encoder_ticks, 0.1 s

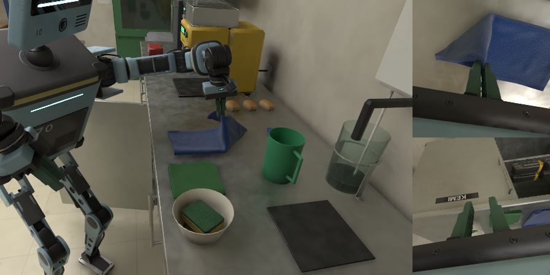R joints 128 62 -74 132 -81 78 -159, 423 -184 131, 29 37 -88, -78 62 0, 26. L joints 128 57 -78 95 -93 107 -10, 541 375 125, 11 10 -99, -72 -68 -15, 4. Torso joints 367. Camera 944 -434 568, -42 74 -52, 85 53 8
3500,2758,1208,3551,1125,2938,236,26,3501,2697,1164,3128,992,3265,1931,4,367

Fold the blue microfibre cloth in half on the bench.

3499,2759,1207,3552,1124,2937,236,26,3536,2711,1127,3239,1017,3258,2028,0,367
